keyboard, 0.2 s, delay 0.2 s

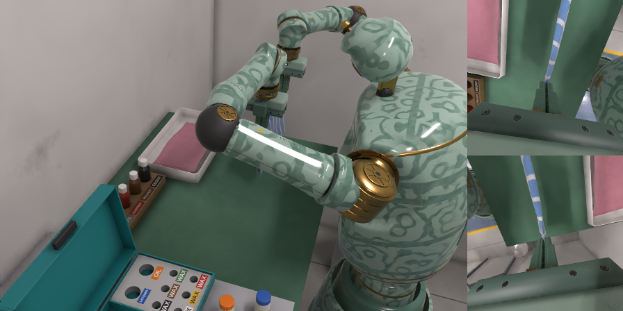R 177 685 1241, -3 100 -7, -95 -1 32, 2. L 104 683 1035, 0 100 8, 94 2 -33, 2. Base. Camera 869, 3 60 80, 100 -5 0

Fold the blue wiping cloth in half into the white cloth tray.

R> a46 r3 w14 i1 j4 L> a47 r3 w13 i1 j4
